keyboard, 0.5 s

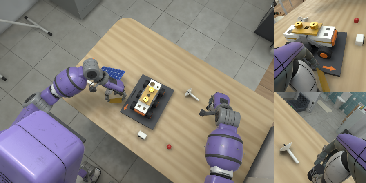R 341 928 267, -1 100 0, 35 0 93, 17, tips 15 31 124, 24 63 125, 6 62 125, -10 43 56. L -101 991 320, -8 93 -35, -98 -13 -12, 37, tips 15 -11 125, 15 -80 125, 6 -45 63, -11 -43 56. Base. Camera 1058, 0 94 34, 100 0 0

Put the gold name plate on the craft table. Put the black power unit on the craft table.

R> d21 f75 s10 e13 x15 thumb 0 3 -1 index 0 -1 0 middle 0 -1 -1 L> a30 f7 s18 k8 e19 l2 x15
